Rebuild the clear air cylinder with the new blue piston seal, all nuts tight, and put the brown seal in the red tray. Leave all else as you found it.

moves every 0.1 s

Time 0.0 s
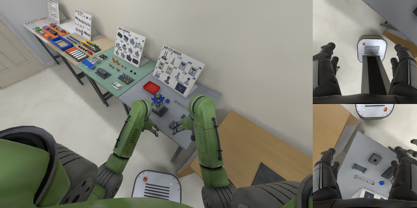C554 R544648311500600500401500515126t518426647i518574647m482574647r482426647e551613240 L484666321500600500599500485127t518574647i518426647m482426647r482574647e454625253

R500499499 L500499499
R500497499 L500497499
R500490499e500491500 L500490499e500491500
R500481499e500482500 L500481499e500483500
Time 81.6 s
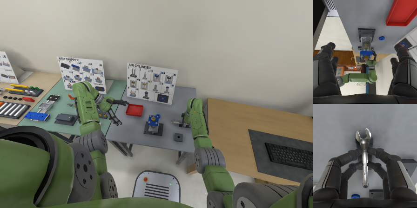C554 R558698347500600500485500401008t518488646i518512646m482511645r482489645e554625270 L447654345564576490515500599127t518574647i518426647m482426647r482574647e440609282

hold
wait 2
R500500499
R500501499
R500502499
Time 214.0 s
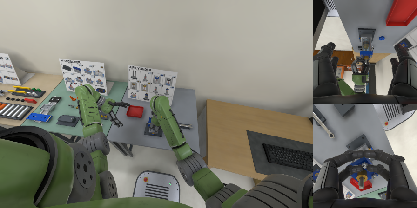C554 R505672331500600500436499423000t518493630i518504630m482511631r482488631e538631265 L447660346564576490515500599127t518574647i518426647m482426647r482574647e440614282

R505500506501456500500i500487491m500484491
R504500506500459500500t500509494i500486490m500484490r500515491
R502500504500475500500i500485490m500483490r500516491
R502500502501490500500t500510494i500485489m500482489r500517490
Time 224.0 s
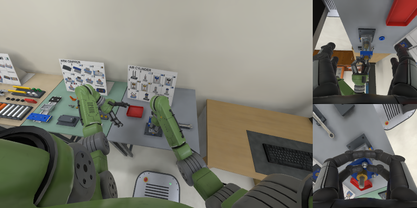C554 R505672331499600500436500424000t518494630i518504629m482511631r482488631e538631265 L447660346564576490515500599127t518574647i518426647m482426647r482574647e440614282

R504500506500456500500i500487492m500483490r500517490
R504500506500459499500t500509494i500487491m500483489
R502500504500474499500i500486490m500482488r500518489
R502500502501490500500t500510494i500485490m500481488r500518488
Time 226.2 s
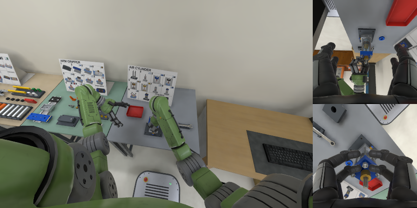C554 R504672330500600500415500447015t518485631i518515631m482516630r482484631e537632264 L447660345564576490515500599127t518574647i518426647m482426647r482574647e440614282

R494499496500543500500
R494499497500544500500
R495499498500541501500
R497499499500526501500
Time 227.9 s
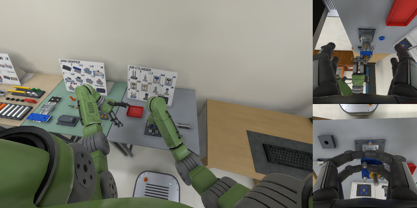C554 R501672330500600500401500515000t518492630i518506630m482512630r482486631e536634265 L447660345564576490515500599127t518574647i518426647m482426647r482574647e440614282

Rt500518486i500475478m500471478r500529478
Rt500518486i500474477m500469475r500531475
R501499498500497500500
R503499499500483500500
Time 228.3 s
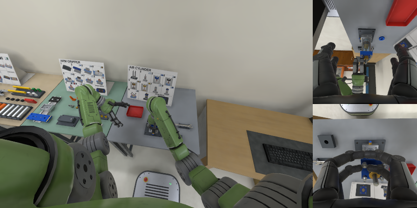C554 R501672329500600500401500511000t518495628i518505629m482512631r482486631e536634265 L447660345564576490515500599127t518574647i518426647m482426647r482574647e440614282

R506499499500467500500
R508499500500458500500
R508499501500456500500
R507499502501456500500m500469474
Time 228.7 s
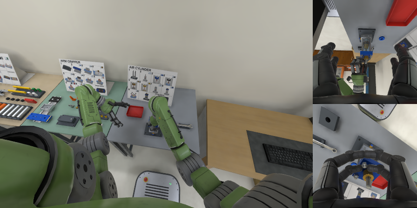C554 R504672330500600500411499454000t518495628i518505629m482512631r482486631e537633265 L447660345564576490515500599127t518574647i518426647m482426647r482574647e440614282

R507500503501456500500r500531474
R506500504500456500500
R505499505500457500500
R504499506501457500500
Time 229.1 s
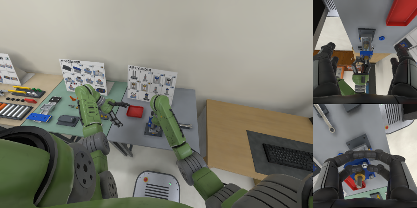C554 R505672332499600500455499411000t518495628i518505629m482512631r482487631e538631265 L447660346564576490515500599127t518574647i518426647m482426647r482574647e440614282

R504500506501459500500
R502499504501473500500
hold
hold
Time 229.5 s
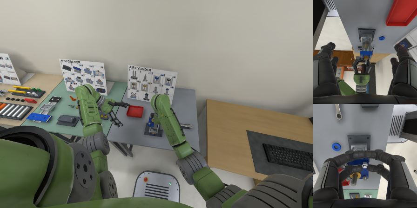C554 R506672333499600500486500401000t518495628i518505629m482512631r482487631e538629266 L447660346564576490515500599127t518574647i518426647m482426647r482574647e440614282

hold
Rt500515488i500476480m500471477r500529477
Rt500506495i500489491m500482488r500518488
Rt500494501i500505500m500497497r500504497
Rt500490502i500511502m500503500r500498500
R501500500m500504499r500497499
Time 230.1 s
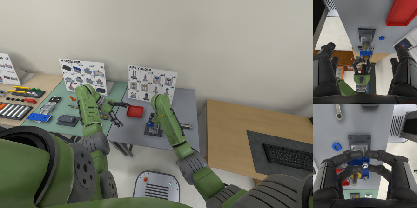C554 R506672333499600500486500401007t518488630i518510629m482514631r482487630e538629265 L447660346564576490515500599127t518574647i518426647m482426647r482574647e440614282

Rm500504500r500496500
Rm500502500r500498500
hold
R500499497500509500500m500499500
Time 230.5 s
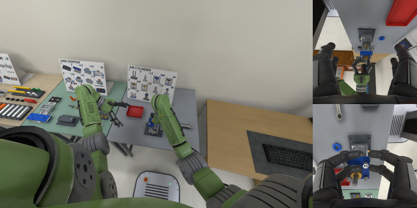C554 R506672333499600500485500401014t518485630i518515630m482516630r482484630e538630265 L447660345564576490515500599127t518574647i518426647m482426647r482574647e440614282

R500499495500526500500
R499499493500539500500
R498499493499543500500
R496499493499544500500
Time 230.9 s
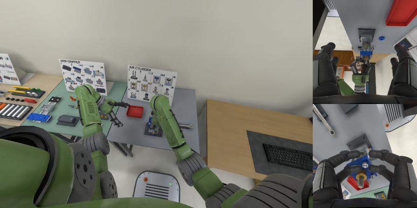C554 R505672331500600500442500419015t518484631i518515630m482515630r482484630e538631264 L447660345564576490515500599127t518574647i518426647m482426647r482574647e440614282

R496500494500544500500
R496500496500544500500
R495499496500543500500
R494499497500543500500
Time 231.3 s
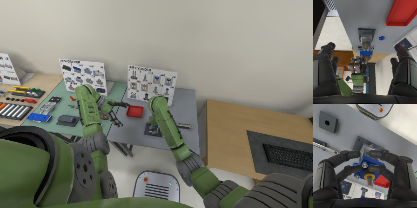C554 R503672330500600500403500476015t518484631i518515630m482515630r482484630e537633264 L447660345564576490515500599127t518574647i518426647m482426647r482574647e440614282

R494499498500543501500
R496500499500535501500
R498500499499518500500
hold
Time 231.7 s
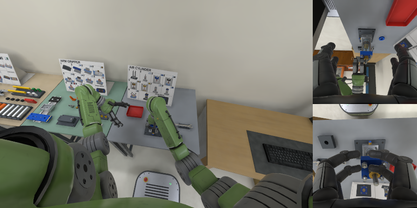C554 R501672330500600500401500515015t518484631i518515630m482515630r482484630e536634265 L447660345564576490515500599127t518574647i518426647m482426647r482574647e440614282

hold
hold
Rt500505500i500495500m500495500r500505500
hold
Ri500495500m500495500
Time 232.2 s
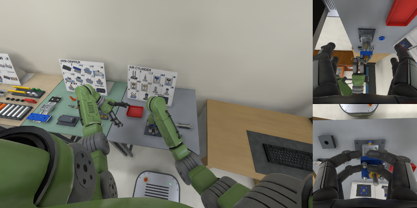C554 R501672330500600500401500515007t518489630i518511630m482512630r482487631e536634265 L447660345564576490515500599127t518574647i518426647m482426647r482574647e440614282

Rt500504500i500495500m500495500r500500501
Ri500495500m500495500r500499500
Rt500503500i500495500m500500499
Rt500504500i500496500m500501499r500500499
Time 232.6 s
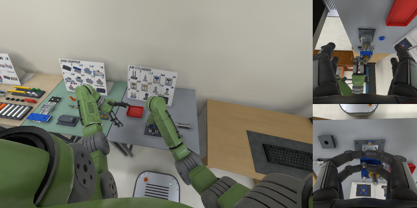C554 R501672330500600500401500515000t518492631i518507631m482510631r482486631e536634266 L447660345564576490515500599127t518574647i518426647m482426647r482574647e440614282

Rt500504500
Rt500502497i500495496m500493497r500506497
Rt500502497i500494496m500492497r500507497
Rt500503497i500493496m500491497r500508497
Ri500493496m500490496
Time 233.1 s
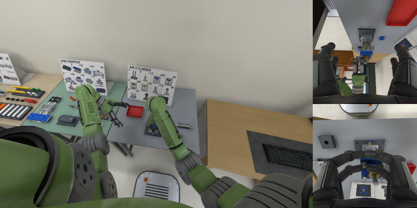C554 R501672330500600500401500515000t518493630i518505630m482510631r482486631e536634265 L447660345564576490515500599127t518574647i518426647m482426647r482574647e440614282

R503500499501491500500t500504498i500493496m500490495r500510496
R506500499501474500500t500505497i500492495m500489494r500511494
R508500499500461500500i500491495m500488494
R508500500500457500500t500506497m500487493r500512494
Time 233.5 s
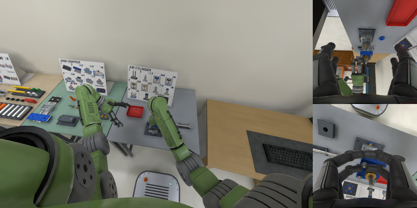C554 R502672330500600500401500483000t518493630i518505630m482510631r482486631e537634265 L447660345564576490515500599127t518574647i518426647m482426647r482574647e440614282

R508500502500457500500t500506496i500490494m500487492r500513493
R508500503500456500500t500507495i500489493m500486491
R507500504500456500500m500485491r500514492
R506500505500456500500t500508495i500488492m500484490r500515491
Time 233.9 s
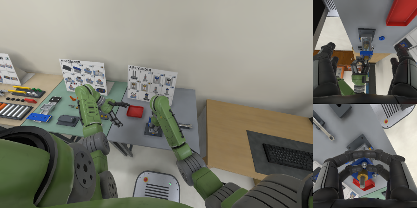C554 R505672331499600500436499423000t518493630i518504630m482510631r482487631e538632265 L447660346564576490515500599127t518574647i518426647m482426647r482574647e440614282

R505500506501457500500i500487492m500483490
R504500507501457499500t500508494i500487491m500482489r500516490
R503500506501466499500t500509494i500486490m500481488r500517489
R502500504501482500500i500485490
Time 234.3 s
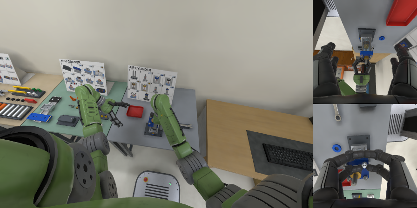C554 R506672333500600500484500401000t518494629i518504629m482510631r482487631e538630266 L447660346564576490515500599127t518574647i518426647m482426647r482574647e440614283

Rt500510493i500485489m500480487r500518488
Ri500484489m500479486r500519488
Rt500511493i500483488m500478486r500520487
Rt500509494i500486490m500481488r500518489
Rt500502497i500495495m500490493r500510493
Rt500494500i500507500m500501498r500501498
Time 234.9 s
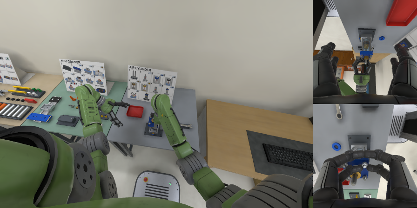C554 R506672333499600500486500401000t518493629i518504629m482511631r482488631e538630266 L447660346564576490515500599127t518574647i518426647m482426647r482574647e440614282

Rt500491501i500511501m500505499r500497499
Rm500505500r500496500
R501499499500501500500
hold
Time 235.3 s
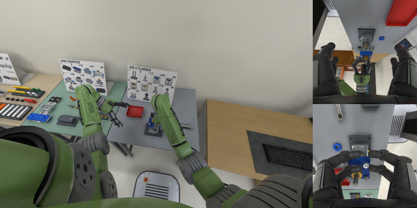C554 R506672333499600500485500401014t518485630i518515630m482516631r482485630e538629265 L447660345564576490515500599127t518574647i518426647m482426647r482574647e440614281

Rm500500501
R500499497500510500500m500499500
R499500495500526500500
R499500494500539500500
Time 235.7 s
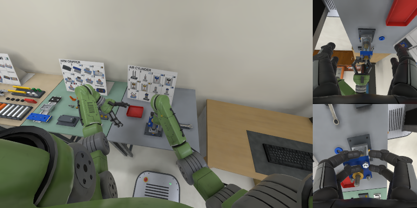C554 R506672332500600500462500407014t518484630i518515630m482516631r482484630e538630265 L447660345564576490515500599127t518574647i518426647m482426647r482574647e440614282

R498500493500543500500
R497499494500544500500
R496499494499544500500
R495499495499544500500
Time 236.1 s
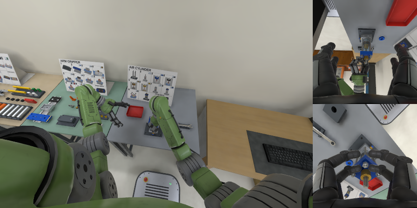C554 R504672330500600500415500448014t518485630i518515630m482515631r482484630e538632264 L447660345564576490515500599127t518574647i518426647m482426647r482574647e440614282

R494500496500543500500
R494500497500543500500
R494500498500543501500
R496499498500535501500
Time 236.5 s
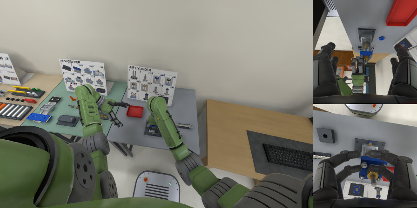C554 R501672330499600500400499506014t518485630i518515630m482515631r482484630e536634265 L447660345564576490515500599127t518574647i518426647m482426647r482574647e440614282

R499499498500518500500
hold
hold
Rt500503500i500498500m500497500r500502500
Rt500505500i500495500m500495500r500505500
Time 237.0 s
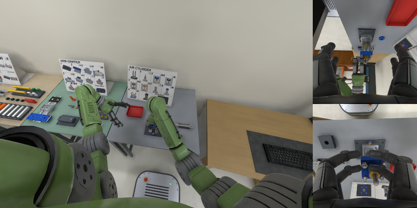C554 R501672329500600500401500515012t518486630i518514630m482514631r482485630e536635265 L447660345564576490515500599127t518574647i518426647m482426647r482574647e440614282

Rm500495500
Rt500504500i500495500m500495500r500505500
Rt500503500i500495500m500499500r500499500
Rt500503500i500495500m500500499r500500499
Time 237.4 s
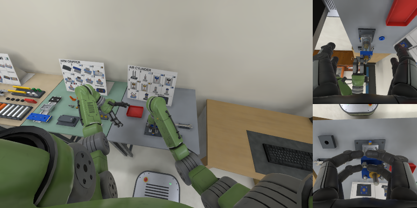C554 R501672330500600500401500515001t518491630i518508630m482512631r482486631e536634265 L447660345564576490515500599127t518574647i518426647m482426647r482574647e440614282

Rt500503500i500495500
Rt500504500
Rt500504500
Rt500504497i500492495m500492496r500508496
Rt500510491i500482486m500481488r500519489
Rt500516485i500473475m500472478r500528479
Rt500518484i500472474m500470475r500530476
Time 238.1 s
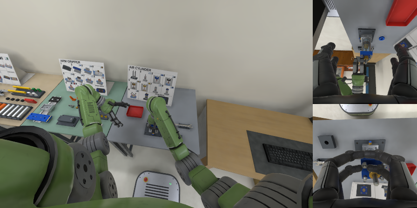C554 R501672329500600500401500515000t518495629i518504629m482512630r482486630e536635265 L447660345564576490515500599127t518574647i518426647m482426647r482574647e440614282

Rr500530475
R501499499500497500500t500517486i500473476
R503499499500483500500
R506499499500467500500
R507499500500458500500
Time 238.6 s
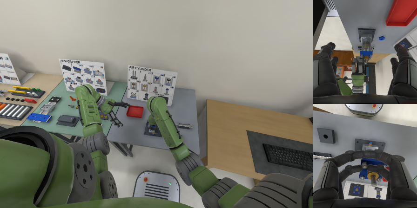C554 R502672329500600500400500491000t518495629i518504629m482512630r482486630e537634265 L447660345564576490515500599127t518574647i518426647m482426647r482574647e440614282

R507499501501456500500
R507499503501456500500
R507499504500456500500
R506500504500456500500
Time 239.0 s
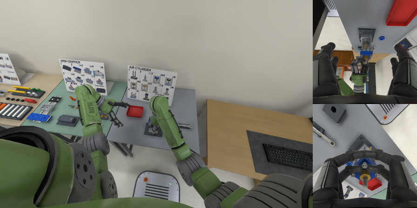C554 R504672331500600500425500434000t518495629i518504629m482512630r482487630e538632265 L447660346564576490515500599127t518574647i518426647m482426647r482574647e440614282

R505500505501456500500
R504499506501457500500
R503499506500460500500
R502499504500474500500
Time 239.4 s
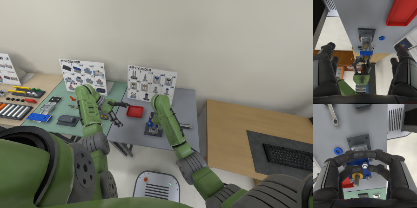C554 R506672333500600500476499403000t518495629i518504629m482512631r482487630e538630266 L447660346564576490515500599127t518574647i518426647m482426647r482574647e440614282

hold
R501499500501499500500
hold
hold
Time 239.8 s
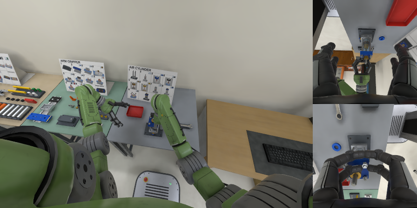C554 R506672333499600500486500401000t518495629i518504629m482512631r482487630e538630266 L447660346564576490515500599127t518574647i518426647m482426647r482574647e440614282

Rr500530476
Rt500511491i500480484m500476482r500524483
Rt500499498i500497496m500490494r500510494
Rt500491502i500510501m500502500r500499500
Rt500491502i500512502m500504500r500497500
Rm500504500
